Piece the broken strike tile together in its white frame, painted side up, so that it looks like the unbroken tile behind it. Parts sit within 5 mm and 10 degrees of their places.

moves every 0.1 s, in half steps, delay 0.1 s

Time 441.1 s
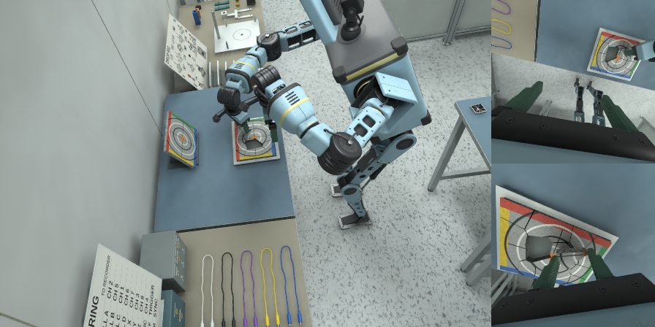C554 R455811516511599507450500586054e489754578 L487750465500600501493499600110e534722409

R550508438500558500500
R539512455501540498500
R526510470500524500500
R510504486
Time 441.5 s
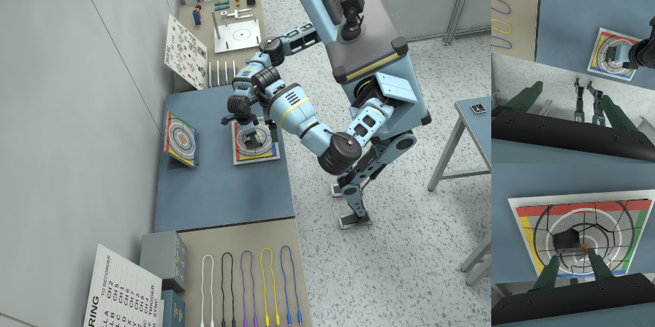C554 R463813506513599503480500598054e491756573 L487750465500600501493499600110e534721409

R503500497498502499500
hold
hold
R500502500
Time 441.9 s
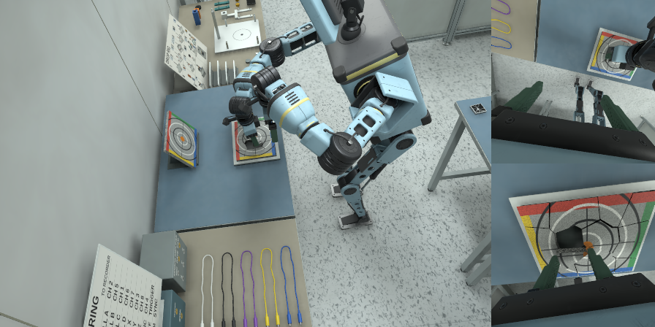C554 R464813505513599502481501598054e490757573 L487750465500600501493499600110e534721409

R500504500
R500508500
R500510500
R500510500
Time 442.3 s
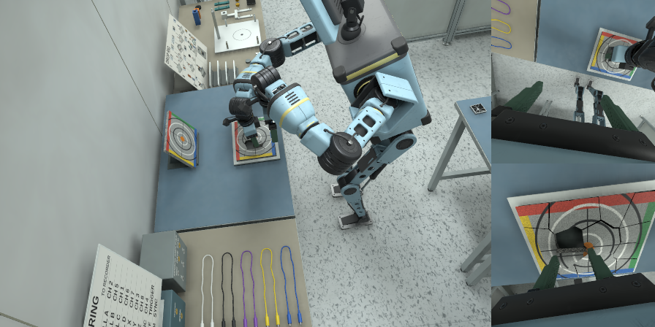C554 R464815505513599502481501598054e491757573 L487750465500600501493499600110e534721409

R500508500
R500506500
R500506500
R500508500
